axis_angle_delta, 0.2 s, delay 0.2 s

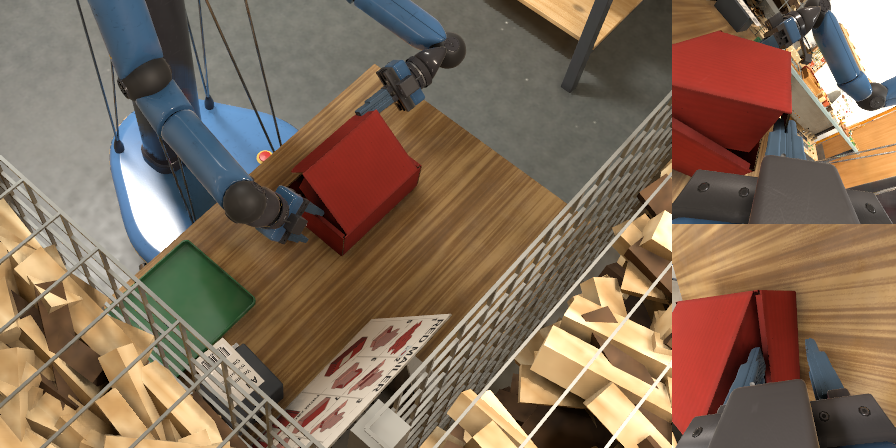R 523 -166 857, 18 54 -82, 10 -84 -53, 50. L 455 72 916, -15 -98 -15, -76 2 65, 2. Base. Camera 1129 -846 2503, -30 38 -87, 74 67 4

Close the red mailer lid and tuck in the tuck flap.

right position: 0.0 0.0 -0.7; rotation: -1.00 -0.03 0.09 1.0; gripper: 5.0
left position: 0.7 -0.1 -1.8; rotation: -0.02 -1.00 0.01 17.2; gripper: 0.0
base: 0.0 0.0 0.0
